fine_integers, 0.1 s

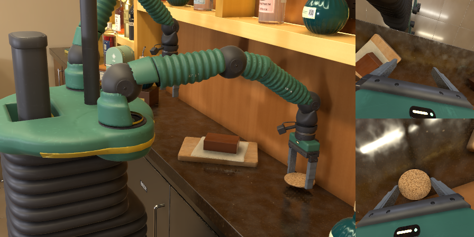R 644 -296 38, 0 0 -100, 18 98 0, 99. L 438 293 208, 0 0 -100, 0 100 0, 110. Base. Camera -304 -1259 681, 43 84 -33, 90 -44 2
64446,-29601,3755,2797,31247,-14,9878,43802,29287,20819,1,-31389,-7,11000,0,0,0

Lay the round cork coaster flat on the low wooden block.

63742,-27496,6193,3002,31238,-11,9428,43782,29332,20819,0,-31393,-4,11000,3,-17,-1
